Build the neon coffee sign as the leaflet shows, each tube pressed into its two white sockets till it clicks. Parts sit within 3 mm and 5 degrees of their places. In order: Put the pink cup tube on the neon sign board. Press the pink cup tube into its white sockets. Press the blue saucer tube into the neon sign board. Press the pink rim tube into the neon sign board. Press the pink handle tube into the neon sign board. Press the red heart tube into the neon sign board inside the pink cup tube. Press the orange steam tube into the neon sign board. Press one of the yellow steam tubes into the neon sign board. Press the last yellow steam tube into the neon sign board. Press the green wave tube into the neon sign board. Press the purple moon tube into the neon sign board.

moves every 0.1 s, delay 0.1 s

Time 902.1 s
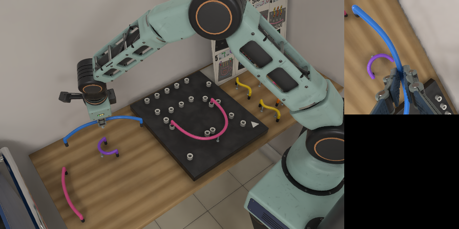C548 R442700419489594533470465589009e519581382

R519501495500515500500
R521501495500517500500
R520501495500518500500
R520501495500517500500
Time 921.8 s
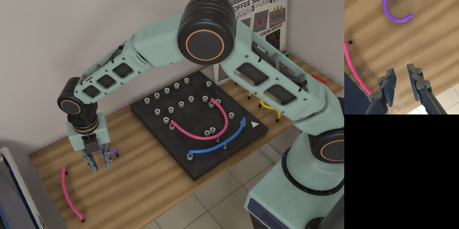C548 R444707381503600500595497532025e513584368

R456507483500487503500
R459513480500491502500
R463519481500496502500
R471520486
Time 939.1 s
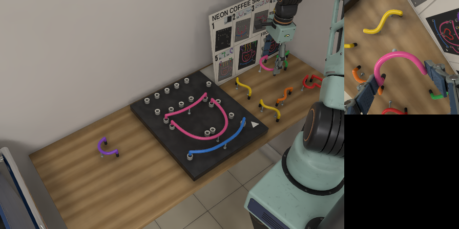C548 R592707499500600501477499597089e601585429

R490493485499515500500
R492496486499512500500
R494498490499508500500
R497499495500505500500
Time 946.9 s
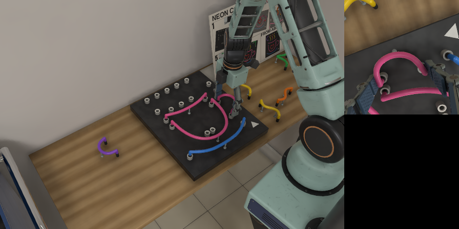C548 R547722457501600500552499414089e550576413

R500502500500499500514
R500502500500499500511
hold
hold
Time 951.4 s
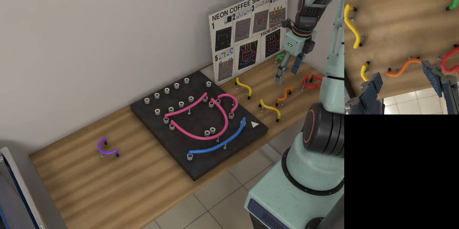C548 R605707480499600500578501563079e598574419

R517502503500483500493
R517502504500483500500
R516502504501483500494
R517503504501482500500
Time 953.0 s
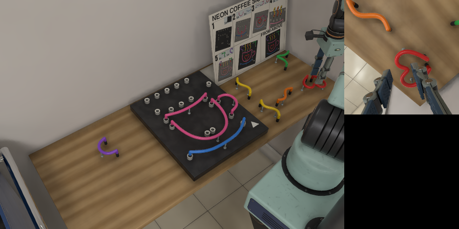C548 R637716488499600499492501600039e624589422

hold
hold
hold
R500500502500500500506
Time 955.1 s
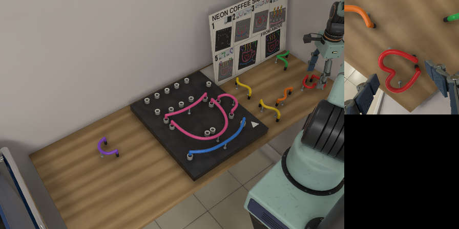C548 R639723495500600500492500600090e625598428

R499509500
hold
hold
R500500500
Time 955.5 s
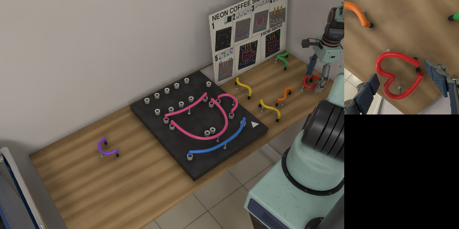C548 R639727495500600500492500600091e625601429

hold
R500500500500500500477
hold
hold
hold
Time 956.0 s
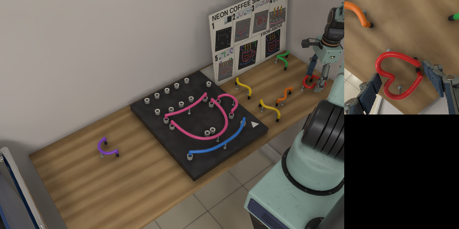C548 R639727495500600500492500600077e625601429

hold
hold
R500500500500500500493
R500500500500500500504
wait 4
R500490499
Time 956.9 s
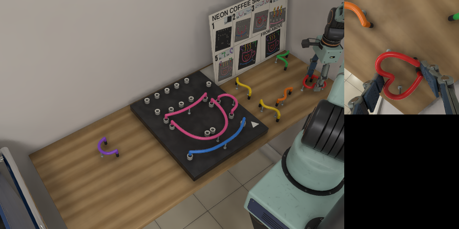C548 R639727495500600500492500600073e625601429

R499479498
R496470497500502500500
R492468496499504500500
R488473495499509500500
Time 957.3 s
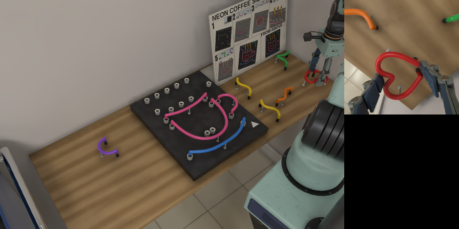C548 R638718494500600501494499600073e624595426

R484480493500515501500
R478485491500517501500
R474486489499517500500
R470488488499517500500
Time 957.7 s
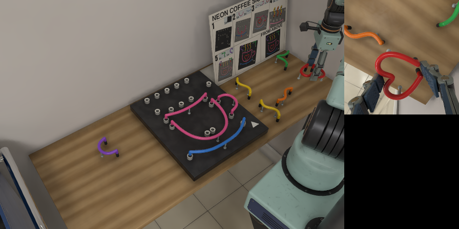C548 R630709491500600501515499599073e618585423

R468490488499517500500
R468492487500517500500
R467494488500517500500
R470496488499517500500
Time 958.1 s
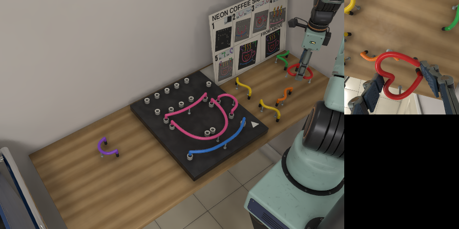C548 R616705485500600501541499591073e609577420

R473498488499517501500
R474499488500517501500
R474499488500517500500
R473500489499517500500
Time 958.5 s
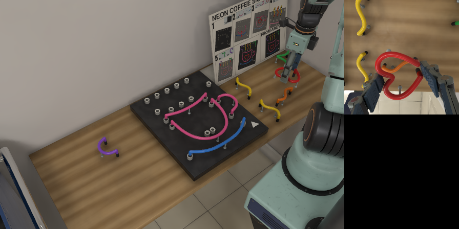C548 R604704480500600501563499578073e600573417

R473501489499517500500
R475501488500517500500
R475500487500517500500
R475498488500516501500
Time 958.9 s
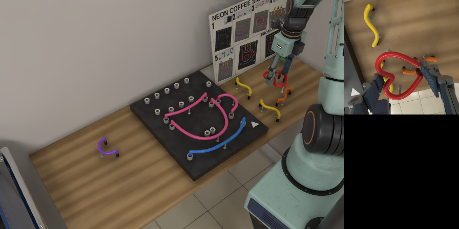C548 R593704475500600501581499559073e591570416

R474498487499517501500
R474498488499517500500
R474499489500517500500
R476500488500517500500
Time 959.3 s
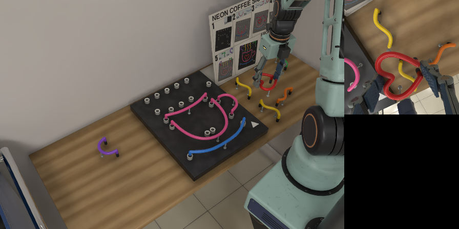C548 R582704469500600500593500536073e584567413

R477499486500517500500
R476499486500517500500
R475499486500517500500
R474499487499517500500
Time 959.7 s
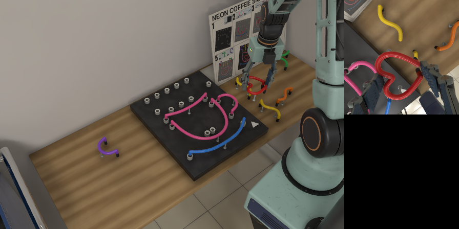C548 R571703463500600501599500510073e576565409

R474500487499517500500
R474501487500517500500
R476500487500517500500
R476500486500517501500
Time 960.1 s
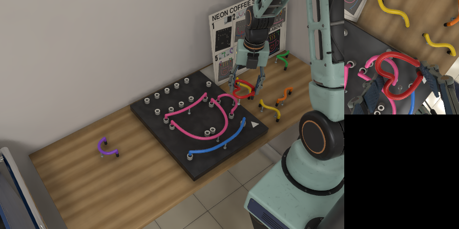C548 R560703457501600500599499484073e569564405

R476501486500517501500
R475501485500517500500
R475501484500517500500
R474502484500516500500e487499492
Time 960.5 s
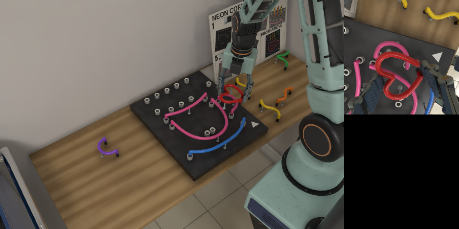C548 R549704451500600500591500459073e562563401

R474502483500517500500
R474503483500517500500
R474504483500517500500
R475504482500517500500
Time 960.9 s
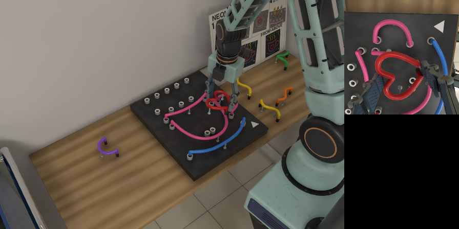C548 R538705444501600500578500437073e555563397

R475504482500517500500
R479503485500513500500
R484502489499509500500
R492501494499505500500
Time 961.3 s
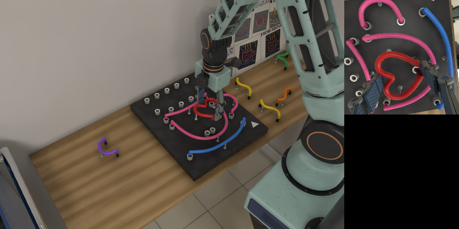C548 R528706437501600500562500422073e548563392

R498500498
hold
hold
R499503500
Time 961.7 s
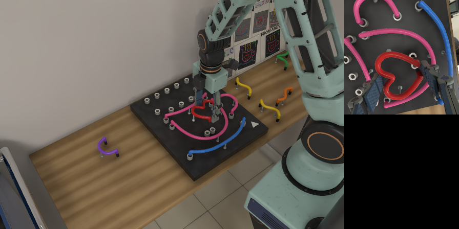C548 R527707436501600500560499420073e547564392

R499508499500501501500
R499513498
R499516498
R499514499
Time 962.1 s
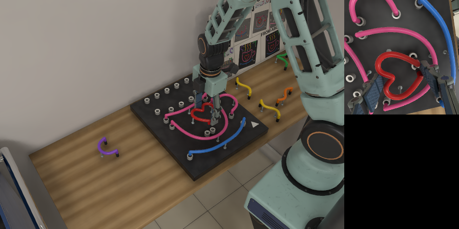C548 R526711435500600499559499419073e546565394

R500510500500500501500
R500505500
hold
R500500500
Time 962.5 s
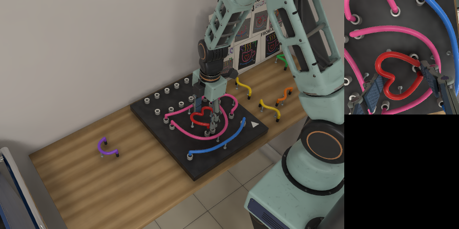C548 R526714435500600499559500419073e544568397

hold
R500500500
R499502501
R499504501500499499500
R499505501
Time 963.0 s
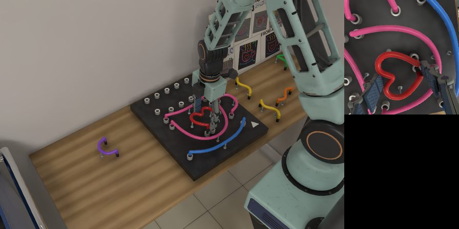C548 R526715435500600499559500419073e544568397

R500504501
R500504500
R501505500
R501505500
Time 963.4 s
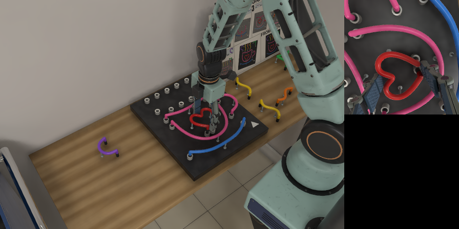C548 R526717435500600499560499420073e542569398

R500504500
R500504500
R500504500
R500503500
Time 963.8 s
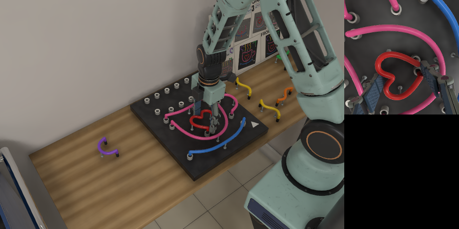C548 R526719435500600499560499420073e542570399

R500502500
R500502500
R500503500
R500503500
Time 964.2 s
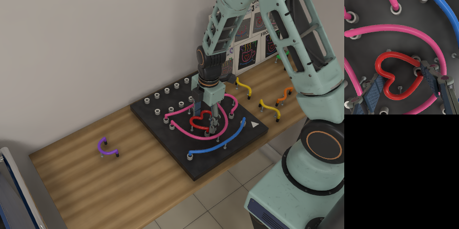C548 R526720435500600500560499420073e541571400

R500504500
R500506500
R500507500
R500508500
R500509500
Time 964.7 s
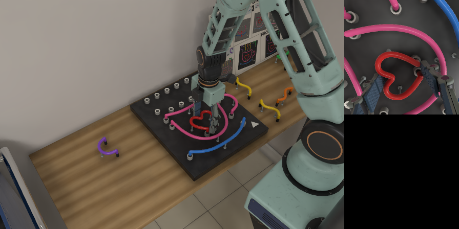C548 R526720435501600499560499420073e541571400

hold
hold
R499508500
hold
hold
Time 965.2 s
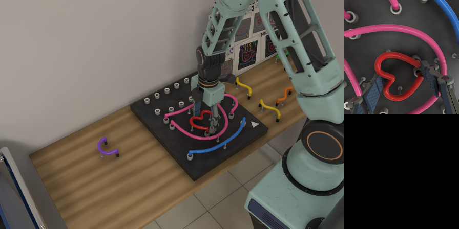C548 R526720435501600499560498420073e541572401

R499505501
R499503501501500501514
R499503501501500501510
hold
R500500499
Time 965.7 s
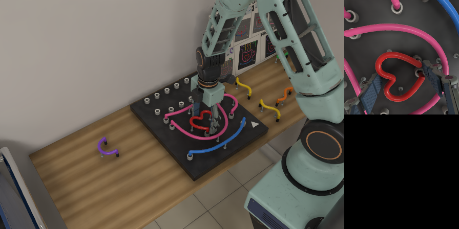C548 R526721436501600499560499420083e541572401

R500498499
R500496500
R500493501
R499486501
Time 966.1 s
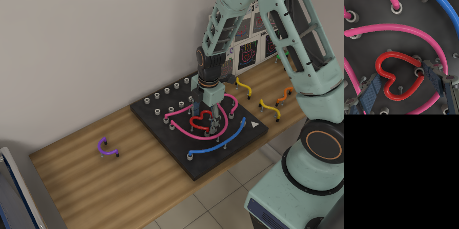C548 R526720435500600500560500420083e541571400

R499481500
R500479499
R500481499
R500489499
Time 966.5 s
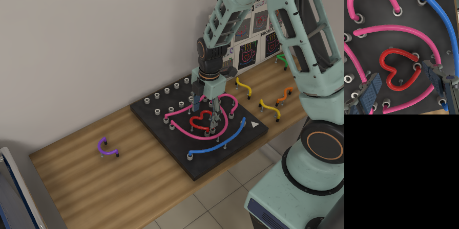C548 R525712435500600500560500420083e544567395

hold
R500500500
hold
R501500501500500500496
R509499505500498500500
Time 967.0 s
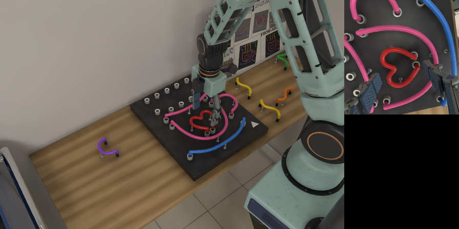C548 R526710435500600500560500420083e545565393

R519498510500495500490
R530497516500492500500
R538498519500490500492
R542498522500489500500
